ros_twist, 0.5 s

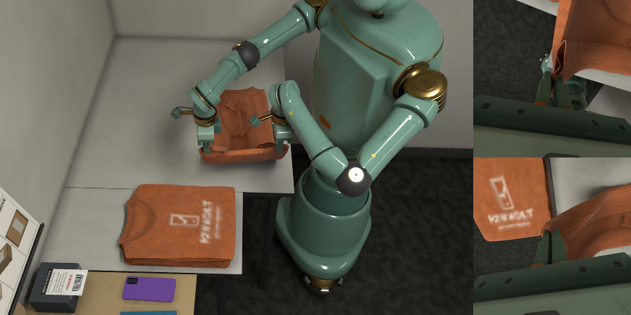R 572 -36 239, 0 0 -100, -41 -91 0, 3. L 372 58 237, 0 0 -100, -41 -91 0, 7. Base. Camera 934 810 1255, -32 -57 -76, -88 47 2

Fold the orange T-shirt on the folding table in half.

right_twist: {linear: {x: 0.000, y: 0.000, z: 0.000}, angular: {x: 0.00, y: 0.00, z: 0.00}}
right_gripper: {position: 0.000}
left_twist: {linear: {x: -0.001, y: 0.000, z: 0.000}, angular: {x: 0.00, y: 0.00, z: 0.00}}
left_gripper: {position: 0.007}
cmd_vel: {linear: {x: -0.069, y: -0.158}, angular: {z: -0.004}}
